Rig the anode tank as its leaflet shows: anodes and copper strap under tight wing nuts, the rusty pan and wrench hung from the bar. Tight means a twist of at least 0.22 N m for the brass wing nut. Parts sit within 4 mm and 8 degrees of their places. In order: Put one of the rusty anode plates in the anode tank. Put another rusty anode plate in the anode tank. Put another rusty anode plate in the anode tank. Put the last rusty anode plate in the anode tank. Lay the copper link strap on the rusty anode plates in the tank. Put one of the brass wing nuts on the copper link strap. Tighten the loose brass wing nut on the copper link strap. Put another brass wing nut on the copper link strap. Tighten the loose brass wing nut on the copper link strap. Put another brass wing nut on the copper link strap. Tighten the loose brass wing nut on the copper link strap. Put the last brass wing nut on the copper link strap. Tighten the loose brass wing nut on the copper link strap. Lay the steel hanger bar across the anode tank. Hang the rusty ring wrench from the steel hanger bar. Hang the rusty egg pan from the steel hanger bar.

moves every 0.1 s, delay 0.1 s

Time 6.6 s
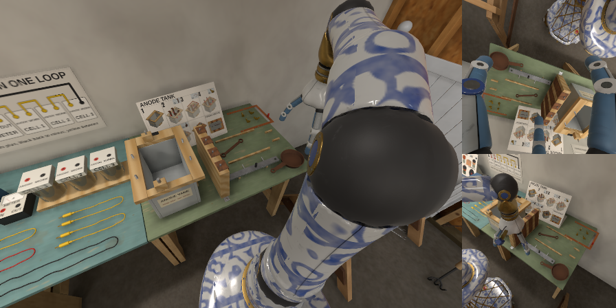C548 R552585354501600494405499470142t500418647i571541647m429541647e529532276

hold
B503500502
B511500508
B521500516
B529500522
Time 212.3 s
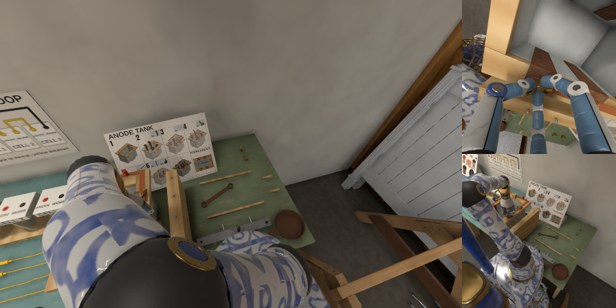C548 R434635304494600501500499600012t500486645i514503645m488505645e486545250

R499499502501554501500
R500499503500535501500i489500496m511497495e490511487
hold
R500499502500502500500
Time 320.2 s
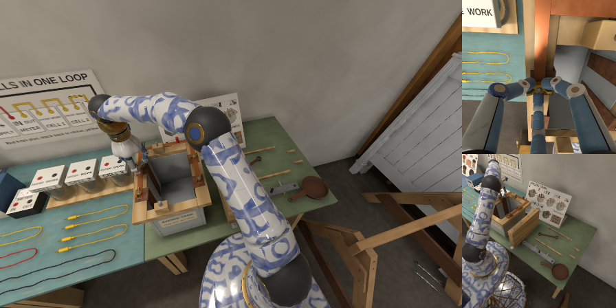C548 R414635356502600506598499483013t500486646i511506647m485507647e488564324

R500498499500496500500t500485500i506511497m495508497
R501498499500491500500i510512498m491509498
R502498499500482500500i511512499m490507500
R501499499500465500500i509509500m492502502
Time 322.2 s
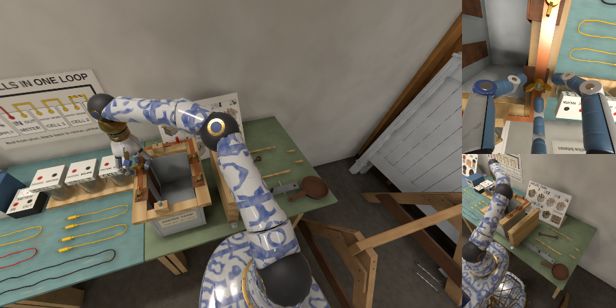C548 R413634360500600494401499486044t500470646i526515646m474515647e493577337

R500501499500441500500
R500501500500440500500
R500500500500440500500e500509505
R501499500500441500500
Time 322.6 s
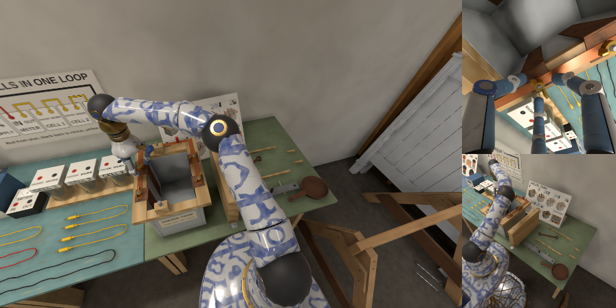C548 R412634358504600496448499415044t500470646i526515646m474515647e493581340

R501500501500441500500
R500500500501441500500e499508504
R500500499501441500500
R500500500500441500500
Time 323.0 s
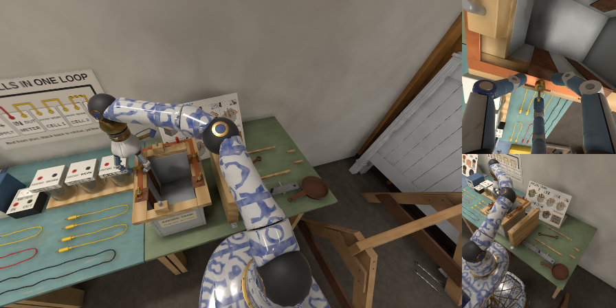C548 R412635357506600501532499405044t500470646i526515646m474515647e493585341

R500500500500445500500e499508503
R500500500500465500500
R500500500500487500500
hold
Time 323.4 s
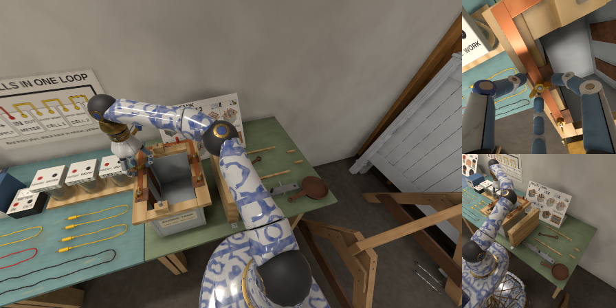C548 R413635356504600504582499443044t500470646i526515646m474515647e493587342

R500500500500500500500
hold
hold
R501499500500517500500t500502500i498499500m502499500
R501499499500533500500t500508500i494496500m507496500
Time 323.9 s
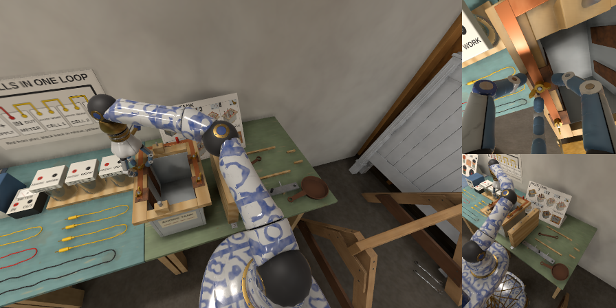C548 R413635356504600504582499443044t500470646i526515646m474515647e492587342

R500500499500534500500t500511500i491494500m510494500e500497499
R500500500500531500500t500512500i490494500m511494500
R500500501500540500500t500502500i495497500m504498500
R500499500500552500500t500503499i496497498m505497498e500494497
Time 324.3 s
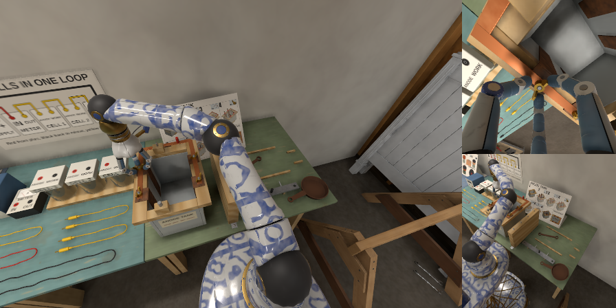C548 R413635356506600501541499409022t500482647i517510647m483510647e493584341

R500500500500558500500t500505497i493496496m508493495
R500500501500560500500t500509496i490494494m512491493e499494497
R501499501500561500500
R500499501500561500500t500507497i492495496m507493496
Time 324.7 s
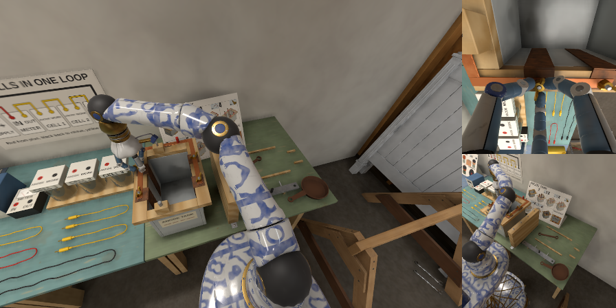C548 R412635358505600496459499409013t500485645i513507644m489509644e493581340

R500499501500560500500m504493497e499491495
R500498501500560500500
R501498501500560500500t500507497e499493496
R501499501500560500500
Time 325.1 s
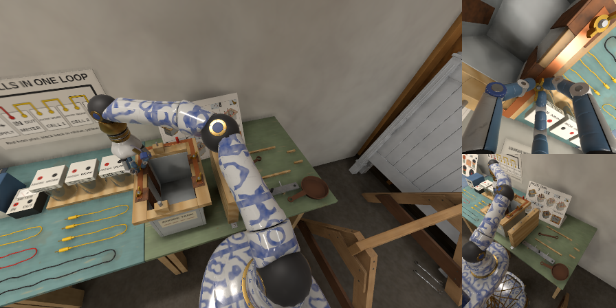C548 R413635359501600494403499474013t500485645i513507644m490510644e493577338

R501499501500560500500m504492497
R501499500500561500500e498491494
R500499500500561500500
R500499500500560500500
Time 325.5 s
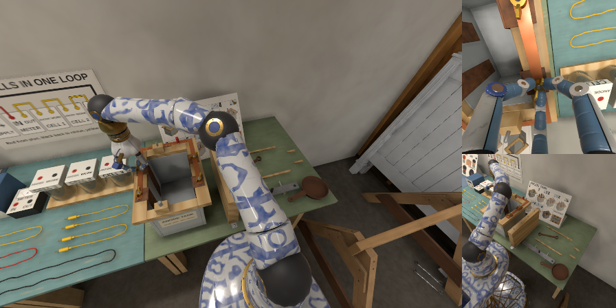C548 R414635360496600495419499559012t500485645i512507644m490509645e492574335

R500498500500560500500e498491493
R500498500500560500500
R500499500500560500500t500509496i494495496e498492493
R500499499501560500500
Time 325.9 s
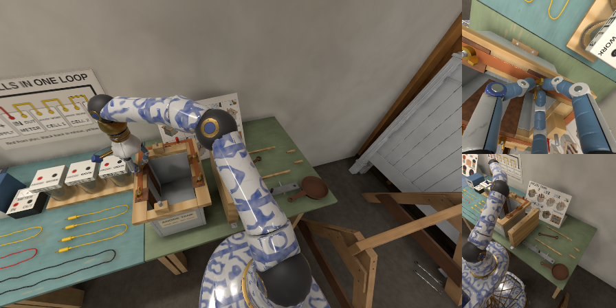C548 R416635359494600500495500600012t500485645i512506644m489509645e490570332

R500499500501560500500e498492492
R500499500500560500500
R500499499500560500500
R500499499500561500500e497493491
